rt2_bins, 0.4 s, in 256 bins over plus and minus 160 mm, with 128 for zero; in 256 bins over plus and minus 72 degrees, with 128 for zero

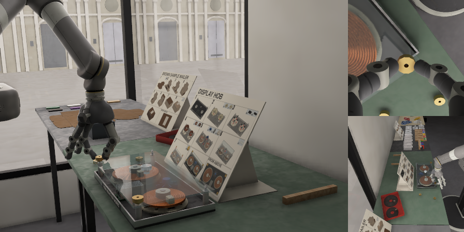R 401 10 936, 0 0 -100, -66 75 0, 21, tips 0 -22 175, 30 97 176, 0 22 178, -30 99 175. Base. Camera -5 -1200 1292, 49 85 -19, 86 -50 -4

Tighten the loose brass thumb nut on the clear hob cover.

0 129 128 128 128 128 153 209 128 123 129 128 128 128 128 136 130 128 128 128 128 128 128
